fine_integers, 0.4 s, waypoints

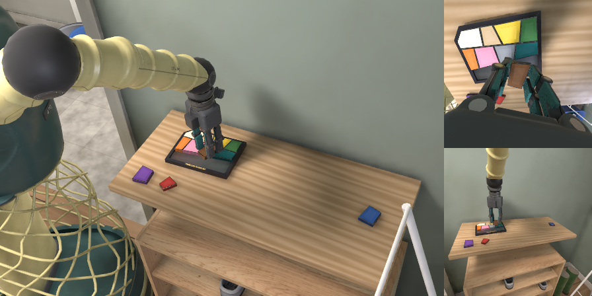R 630 -41 80, 1 0 -100, 69 -72 0, 35. Base. Camera 840 -1040 1076, -12 70 -71, 99 8 -10
63004,-4147,7981,29141,11709,107,3525,0,0,0

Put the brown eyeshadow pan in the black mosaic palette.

60050,-3466,7381,31074,4801,-13,3195,20,1,0
